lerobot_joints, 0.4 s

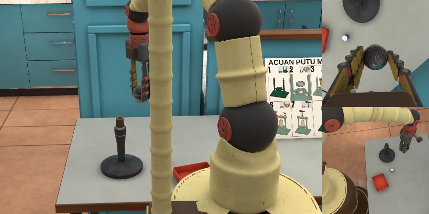R joints -24 19 26 82 0 53 -108, 599 256 222, 0 -1 -100, 73 68 -1, 50. Torso joints 247. Camera -925 199 855, 91 -1 -41, -1 -100 0
{"j1.pos": -24.4, "j2.pos": 19.3, "j3.pos": 25.8, "j4.pos": 81.7, "j5.pos": -0.4, "j6.pos": 53.2, "j7.pos": -108.4, "grip.pos": 38, "t1.pos": 247.0}

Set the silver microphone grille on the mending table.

{"j1.pos": -24.0, "j2.pos": 22.5, "j3.pos": 28.3, "j4.pos": 81.4, "j5.pos": -0.6, "j6.pos": 47.3, "j7.pos": -92.1, "grip.pos": 30, "t1.pos": 247.0}
